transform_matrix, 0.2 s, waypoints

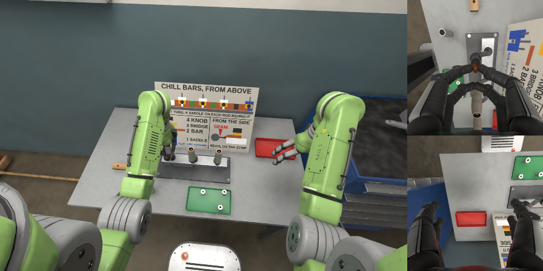R 439 -291 1042, 0 0 -100, 0 100 0, 126, tips 18 -74 147, 18 74 147, -18 74 147, -18 -74 147. L 475 180 981, 0 -1 -100, 100 -6 0, 7, tips 19 12 145, 18 -11 145, -18 -4 142, -18 5 142. Base. Head 5 55. Camera 105 6 1627, 57 5 -82, 9 -100 0
right matrix: -1.000 0.000 -0.002 0.439 0.000 1.000 -0.001 -0.291 0.002 -0.001 -1.000 1.042; gripper: 0.126; thumb: 0.018 -0.074 0.147; index: 0.018 0.074 0.147; middle: -0.018 0.074 0.147; ring: -0.018 -0.074 0.147
left matrix: 0.060 0.998 -0.005 0.475 0.998 -0.060 -0.008 0.180 -0.008 -0.005 -1.000 0.981; gripper: 0.007; thumb: 0.019 0.012 0.145; index: 0.018 -0.011 0.145; middle: -0.018 -0.004 0.142; ring: -0.018 0.005 0.142
base: 0.000 0.000 0.000
head: 0.087 0.960

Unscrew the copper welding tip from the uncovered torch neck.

right matrix: -1.000 0.000 -0.001 0.439 0.000 1.000 -0.001 -0.291 0.001 -0.001 -1.000 1.042
left matrix: -0.097 0.995 -0.005 0.477 0.995 0.097 -0.008 0.180 -0.008 -0.006 -1.000 0.981; gripper: 0.000; thumb: 0.019 -0.018 0.126; index: 0.018 0.031 0.114; middle: -0.018 0.028 0.117; ring: -0.018 -0.028 0.117
head: 0.089 0.960
